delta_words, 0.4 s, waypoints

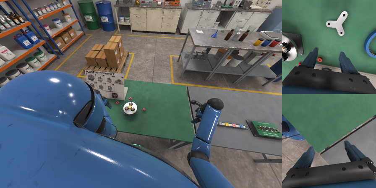R 424 698 289, -2 100 8, 55 -6 84, 94. L -327 801 430, 14 99 5, -97 13 22, 66. Base. Camera 907, 0 81 59, 100 0 0

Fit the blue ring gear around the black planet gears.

R right 0 L left 101 down 30 near 3 tipnear 4 ccw 27 tipleft 3 B500500500
